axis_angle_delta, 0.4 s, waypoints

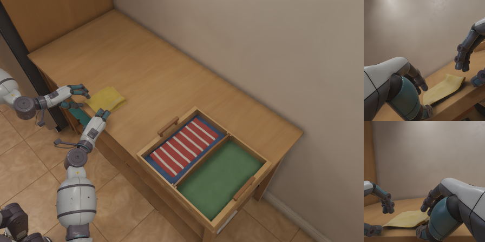R 661 27 36, 51 68 -52, 81 -18 56, 36, tips 21 30 154, 30 86 155, 6 86 155. L 672 158 40, 65 -12 -75, -74 11 -66, 36, tips 21 -30 153, 30 -86 154, 6 -87 154. Base. Camera 370 -826 1114, 41 42 -81, 70 -71 -1

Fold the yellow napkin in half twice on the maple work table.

right position: -3.0 -1.9 3.5; rotation: 0.61 -0.65 0.46 0.1; gripper: 5.0; thumb: 0.0 -0.7 0.0; index: 0.0 0.7 0.0; middle: 0.0 0.7 0.0
left position: -3.6 1.5 3.5; gripper: 5.0; thumb: 0.1 0.7 0.0; index: 0.0 -0.7 0.0; middle: 0.0 -0.7 0.0
base: 0.0 0.0 0.0
